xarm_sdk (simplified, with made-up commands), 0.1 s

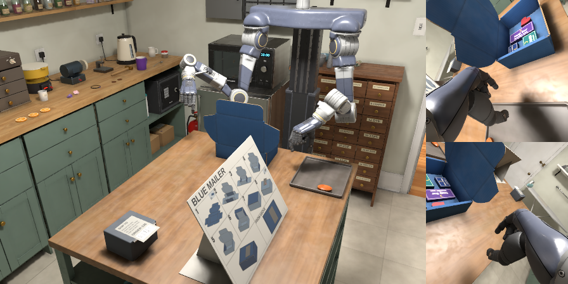R 421 -376 1049, 15 9 -99, 84 51 17, 22, tips 15 21 125, 15 73 125, 6 43 74, -10 40 66, -21 39 60. L 465 156 983, 17 4 -98, -46 89 -4, 33, tips 15 -14 124, 15 -80 126, 7 -44 74, -10 -40 66, -21 -39 60. Base. Camera 1801 470 1685, -79 -42 -45, -47 88 -2
right.set_servo_cartesian([421.2, -375.9, 1048.5, 170.2, 0.1, 121.0])
right.set_gripper_position(194)
right.move_thumb(15.0, 21.0, 124.7)
right.move_index(15.1, 72.5, 125.4)
right.move_middle(6.4, 43.3, 73.9)
right.move_ring(-10.1, 39.8, 66.3)
right.move_little(-21.2, 39.4, 59.5)
left.set_servo_cartesian([465.4, 156.1, 983.2, -177.6, 9.7, -152.2])
left.set_gripper_position(293)
left.move_thumb(15.0, -13.6, 124.4)
left.move_index(15.5, -79.7, 125.6)
left.move_middle(6.5, -43.8, 73.7)
left.move_ring(-9.7, -40.2, 65.9)
left.move_little(-21.0, -39.0, 59.6)
base.move(0.0, 0.0, 0.0)

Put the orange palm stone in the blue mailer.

right.set_servo_cartesian([421.4, -375.8, 1048.5, 170.2, 0.1, 121.0])
right.move_thumb(14.9, 21.1, 124.7)
right.move_index(14.8, 72.9, 125.1)
right.move_middle(6.3, 43.3, 73.8)
right.move_ring(-10.1, 39.8, 66.2)
right.move_little(-21.7, 39.5, 59.2)
left.set_servo_cartesian([498.1, 197.4, 983.6, -178.3, 11.7, -159.8])
left.set_gripper_position(290)
left.move_thumb(14.6, -13.7, 124.4)
left.move_index(15.5, -79.0, 125.7)
left.move_middle(6.5, -43.7, 73.0)
left.move_ring(-9.7, -40.3, 66.0)
left.move_little(-21.3, -39.7, 58.8)
